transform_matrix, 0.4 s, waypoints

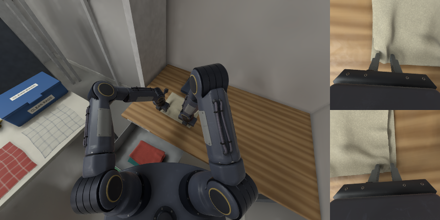R 473 -157 821, 21 -14 -97, -56 -83 0, 29. L 588 11 822, 21 -14 -97, -56 -83 0, 29. Base. Head 0 55. Camera 46 0 1592, 57 0 -82, 0 -100 0
right matrix: 0.798 -0.564 0.211 0.473 -0.546 -0.826 -0.140 -0.157 0.253 -0.003 -0.967 0.821; gripper: 0.029
left matrix: 0.799 -0.565 0.209 0.588 -0.546 -0.825 -0.142 0.011 0.253 -0.001 -0.968 0.822; gripper: 0.029
base: 0.000 0.000 0.000
head: -0.001 0.959

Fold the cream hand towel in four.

right matrix: 0.801 -0.564 0.202 0.469 -0.547 -0.826 -0.139 -0.163 0.245 0.001 -0.969 0.821; gripper: 0.044
left matrix: 0.800 -0.563 0.204 0.592 -0.547 -0.826 -0.134 0.017 0.244 -0.005 -0.970 0.822; gripper: 0.044
head: 0.001 0.960
